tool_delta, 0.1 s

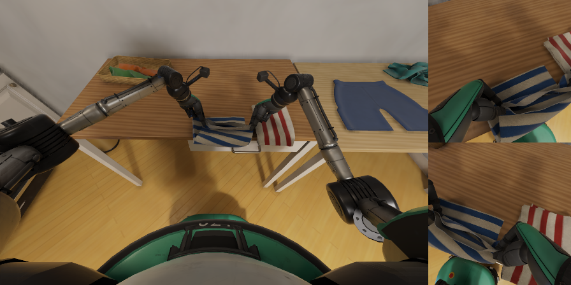R 153 456 374, -41 79 -47, 0 51 86, 0, tips 14 37 126, 17 51 126, 7 45 63, -10 43 56, -22 42 51. L -44 456 396, 38 80 -47, 0 -51 -86, 0, tips 14 -41 126, 16 -54 126, 6 -45 63, -10 -43 56, -22 -42 51. Base. Head 0 52. Camera 1317, 0 84 54, 100 0 0

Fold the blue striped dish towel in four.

R488493503502500501500t504524492i504480492m500500500r500500500l501499500 L509504508498500499500t502477492i504523491m500501501l500500500 B500500500 E500500
